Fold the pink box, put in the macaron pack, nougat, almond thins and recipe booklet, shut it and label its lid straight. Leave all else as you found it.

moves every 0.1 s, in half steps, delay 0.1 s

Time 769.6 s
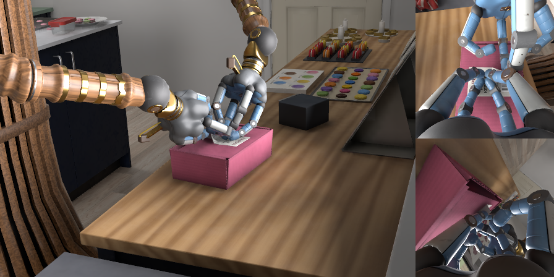C520 R487626610537557573532418548012t500498680i534500632m500530676r466500633e374551512 L502628611462570440413450496008t500514679i514500679m500487679r486500678e499529741

Rm500509502
Rm500509502 Lm496492504
Rm499509501 Lm496491504
Rm499509501 Lr497498503
R501500502m499508501
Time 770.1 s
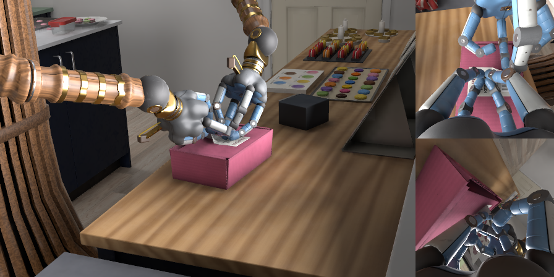C520 R487626610538557573532418548019t500500678i534500632m501539678r466500633e374551512 L502628611462570440414450497007t500514679i514500679m500487679r486500679e499530741

R500502500 Lr497498502
L496504501502498499500
R499502498
R499502498 Lt500501500
R499504498
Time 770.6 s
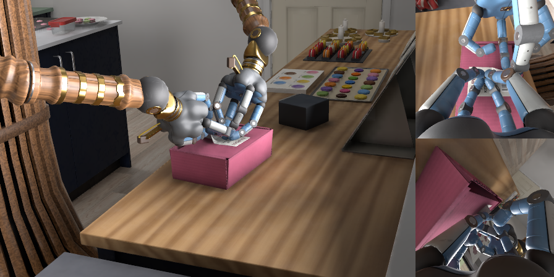C520 R486627610538557573532418547024t500501678i534500632m502545678r466500633e373552512 L502628611462570440414450496007t500513679i514500679m500486679r486500679e499529741

R496504498
R496502498 Lt500501500r496499501
R498502497
R498502497
R496500498
